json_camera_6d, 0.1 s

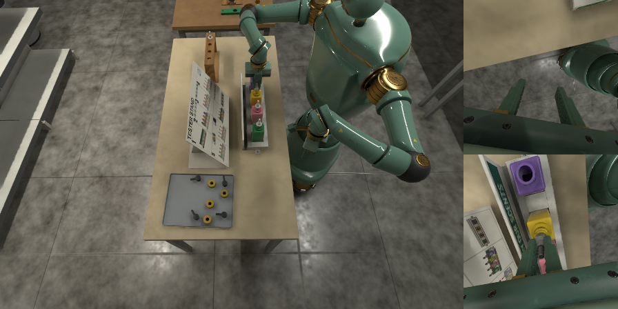R 118 -327 1164, 4 45 89, 100 -1 -4, 13. L 294 -16 963, 3 46 89, 44 -81 40, 50. Base. Camera 1071, -3 -45 -89
{"right": {"position": [0.118, -0.327, 1.164], "rotation": [0.008, -0.893, 0.449, 0.999, -0.009, -0.036], "gripper": 0.013}, "left": {"position": [0.294, -0.016, 0.963], "rotation": [-0.899, -0.377, 0.221, 0.436, -0.806, 0.401], "gripper": 0.050}, "base": [0.000, 0.000, 0.000]}

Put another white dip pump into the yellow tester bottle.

{"right": {"position": [0.118, -0.322, 1.174], "rotation": [0.008, -0.893, 0.451, 0.999, -0.009, -0.035], "gripper": 0.008}, "left": {"position": [0.294, -0.016, 0.963], "rotation": [-0.899, -0.377, 0.221, 0.436, -0.806, 0.401], "gripper": 0.050}, "base": [0.000, 0.000, 0.000]}
